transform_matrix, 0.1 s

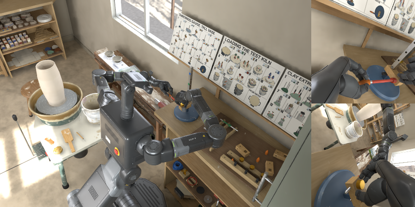R 488 71 112, 43 15 -89, -35 94 -1, 27, tips 16 27 124, 23 71 126, 6 67 126, -10 43 56, -22 41 51. L 499 226 86, -5 -86 -51, -100 5 0, 8, tips 15 -35 124, 23 -57 125, 6 -60 125, -10 -43 56, -22 -42 51. Base. Camera -438 -893 1315, 44 60 -67, 81 -59 0
right matrix: -0.835 -0.345 0.428 0.488 -0.312 0.939 0.148 0.071 -0.453 -0.009 -0.892 0.112; gripper: 0.027; thumb: 0.016 0.027 0.124; index: 0.023 0.071 0.126; middle: 0.006 0.067 0.126; ring: -0.010 0.043 0.056; little: -0.022 0.041 0.051
left matrix: -0.029 -0.999 -0.046 0.499 -0.505 0.054 -0.862 0.226 0.863 -0.002 -0.505 0.086; gripper: 0.008; thumb: 0.015 -0.035 0.124; index: 0.023 -0.057 0.125; middle: 0.006 -0.060 0.125; ring: -0.010 -0.043 0.056; little: -0.022 -0.042 0.051
base: 0.000 0.000 0.000

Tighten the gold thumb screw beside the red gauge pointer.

right matrix: -0.672 -0.659 0.338 0.488 -0.589 0.753 0.294 0.071 -0.449 -0.001 -0.894 0.112; index: 0.023 0.070 0.126; middle: 0.006 0.068 0.126; little: -0.021 0.041 0.051
left gripper: 0.000; thumb: 0.014 -0.044 0.122; index: 0.023 -0.054 0.125; middle: 0.006 -0.054 0.123; ring: -0.010 -0.044 0.056
